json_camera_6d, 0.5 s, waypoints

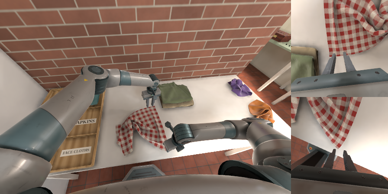R 157 323 658, -3 63 77, 91 -30 27, 32. L 36 66 856, -3 64 77, -94 24 -24, 31. Base. Head -7 51. Camera 1574, 0 -63 -78
{"right": {"position": [0.157, 0.323, 0.658], "rotation": [-0.405, -0.715, 0.570, 0.914, -0.298, 0.275], "gripper": 0.032}, "left": {"position": [0.036, 0.066, 0.856], "rotation": [0.338, 0.729, -0.596, -0.941, 0.241, -0.239], "gripper": 0.031}, "base": [0.000, 0.000, 0.000], "head": [-0.114, 0.884]}

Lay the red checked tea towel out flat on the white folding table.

{"right": {"position": [0.144, 0.328, 0.678], "rotation": [0.013, -0.773, 0.634, 0.999, 0.034, 0.021], "gripper": 0.032}, "left": {"position": [0.072, 0.069, 0.890], "rotation": [0.243, 0.752, -0.613, -0.970, 0.175, -0.169], "gripper": 0.031}, "base": [0.000, 0.000, 0.000], "head": [-0.114, 0.884]}
